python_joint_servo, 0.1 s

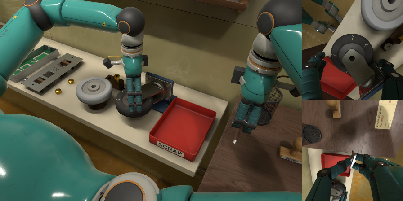R joints 130 100 -61 116 121 -111 -139, 391 -319 227, 1 1 -100, -98 -21 -1, 2, tips 0 -11 145, 12 12 146, -12 4 145. L joints 130 47 -73 103 -74 94 123, 450 12 113, -1 0 -100, 80 60 -1, 126, tips 0 75 145, 12 -74 147, -12 -74 147. Torso joints 329. Base. Camera -20 -330 624, 63 37 -69, 52 -86 1
right.servo_j([2.265, 1.754, -1.071, 2.026, 2.109, -1.941, -2.434])
right.gripper.move(0.002)
right.move_thumb(0.000, -0.011, 0.145)
right.move_index(0.012, 0.012, 0.146)
right.move_middle(-0.012, 0.004, 0.145)
left.servo_j([2.275, 0.822, -1.274, 1.799, -1.289, 1.649, 2.146])
left.gripper.move(0.126)
left.move_thumb(0.000, 0.075, 0.145)
left.move_index(0.012, -0.074, 0.147)
left.move_middle(-0.012, -0.074, 0.147)
torso.move(0.329)
base.move(0.000, 0.000, 0.000)

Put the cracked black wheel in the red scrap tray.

right.gripper.move(0.000)
right.move_thumb(0.000, 0.003, 0.138)
right.move_index(0.012, 0.000, 0.141)
right.move_middle(-0.012, -0.006, 0.141)
left.servo_j([2.251, 0.825, -1.284, 1.821, -1.314, 1.625, 2.157])
left.move_thumb(0.000, 0.076, 0.145)
left.move_index(0.012, -0.074, 0.146)
left.move_middle(-0.012, -0.074, 0.146)
